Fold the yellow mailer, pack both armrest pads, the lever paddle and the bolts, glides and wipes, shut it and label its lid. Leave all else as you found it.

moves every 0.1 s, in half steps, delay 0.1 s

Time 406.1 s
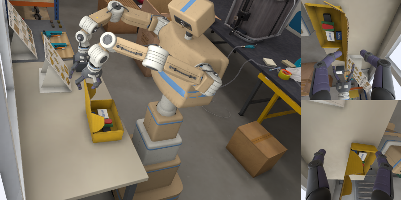C539 R450730564507599485591500542126t500425646i500574647e482647614 L465702503481596522410492457048t500532646i500468646e536634484

R557512520502472506500 L559498428500482497500
R569514518502466506500 L568498414500480497500
R568516521502464506500 L568500417500478497500
R564516522504466505500 L565502424500478497500
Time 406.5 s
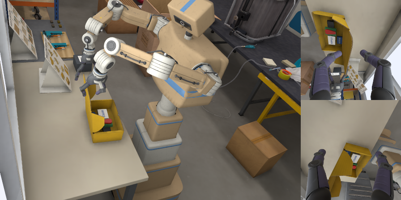C539 R460733567506599487582503557126t500425646i500574647e481647622 L474702491479596520415493447048t500532646i500468646e543632464

R561514522504466505500 L561504432499480496500e546494435
R561514522504466505500 L556516448501480494500e540494453
R562514519502466503500 L549530468501480494500e530506463
R558514511502466503500 L544548492499480496500e516528468
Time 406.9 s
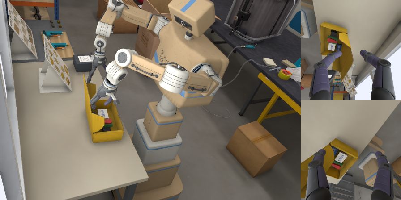C539 R472736571504599490566505575126t500425646i500574647e481648627 L485704476478596517424494435048t500532646i500468646e554631447

R555516504504466505500 L538564511500478497500e503540478
R548520491504466505500 L536572525500478497500t500493499i500511498
R544522479502466506500 L538576534500480497500t500496500i500504500
R538522467502466506500 L539576538500480497500t500496500i500504500
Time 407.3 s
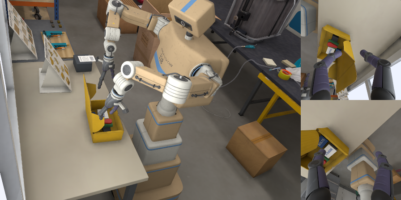C539 R485741572502600494541505591126t500425646i500574647e481649625 L495718476478597513437496422045t500531646i500470646e556639441

R530524457502466503500 L538578541500478497500t500493499i500510498
R527524450502466503500 L534574539500480497500t500500501i500500501
R526524445502466506500t500501500i500499500 L528566534500484497500t500492498i500512497
R526522445500466507500t500506502i500492503 L520544523499490498500t500503501i500495502
